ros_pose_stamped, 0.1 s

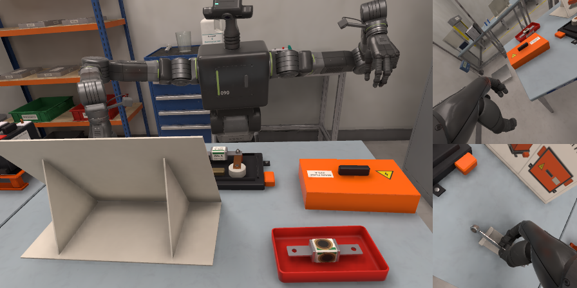R 438 -409 29, -54 4 -84, 84 -6 -54, 0, tips 15 40 123, 23 54 125, 7 53 125, -10 43 56, -22 42 51. L 335 442 193, 0 0 -100, -100 0 0, 58, tips 15 -10 124, 24 -83 125, 7 -83 125, -10 -41 66, -21 -39 59. Base. Camera 1243 -34 467, -89 -5 -46, -1 100 -8
right_pose: {position: {x: 0.4382, y: -0.4085, z: 0.0291}, orientation: {x: -0.702, y: -0.654, z: 0.192, w: 0.207}}
right_gripper: {position: 0.0000}
right_thumb: {thumb_x: 0.0153, thumb_y: 0.0396, thumb_z: 0.1235}
right_index: {index_x: 0.0229, index_y: 0.0540, index_z: 0.1251}
right_middle: {middle_x: 0.0072, middle_y: 0.0533, middle_z: 0.1246}
right_ring: {ring_x: -0.0102, ring_y: 0.0432, ring_z: 0.0559}
right_little: {little_x: -0.0218, little_y: 0.0416, little_z: 0.0510}
left_pose: {position: {x: 0.3346, y: 0.4419, z: 0.1928}, orientation: {x: 0.708, y: -0.706, z: 0.001, w: 0.001}}
left_gripper: {position: 0.0585}
left_thumb: {thumb_x: 0.0154, thumb_y: -0.0097, thumb_z: 0.1243}
left_index: {index_x: 0.0242, index_y: -0.0834, index_z: 0.1254}
left_middle: {middle_x: 0.0068, middle_y: -0.0829, middle_z: 0.1250}
left_ring: {ring_x: -0.0102, ring_y: -0.0406, ring_z: 0.0663}
left_little: {little_x: -0.0212, little_y: -0.0395, little_z: 0.0591}
base: {forward: 0.0000, left: 0.0000, turn_left: 0.000}

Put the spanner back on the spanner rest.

right_pose: {position: {x: 0.4375, y: -0.4082, z: 0.0244}, orientation: {x: -0.702, y: -0.654, z: 0.192, w: 0.207}}
right_thumb: {thumb_x: 0.0163, thumb_y: 0.0576, thumb_z: 0.1157}
right_index: {index_x: 0.0210, index_y: 0.0440, index_z: 0.1211}
right_middle: {middle_x: 0.0057, middle_y: 0.0435, middle_z: 0.1198}
right_ring: {ring_x: -0.0106, ring_y: 0.0428, ring_z: 0.0555}
right_little: {little_x: -0.0214, little_y: 0.0415, little_z: 0.0509}
left_pose: {position: {x: 0.3343, y: 0.4420, z: 0.1927}, orientation: {x: 0.708, y: -0.706, z: 0.001, w: 0.001}}
left_gripper: {position: 0.0589}
left_thumb: {thumb_x: 0.0155, thumb_y: -0.0095, thumb_z: 0.1243}
left_index: {index_x: 0.0243, index_y: -0.0839, index_z: 0.1254}
left_ring: {ring_x: -0.0103, ring_y: -0.0406, ring_z: 0.0664}
left_little: {little_x: -0.0209, little_y: -0.0395, little_z: 0.0591}
base: {forward: 0.0000, left: 0.0001, turn_left: 0.000}
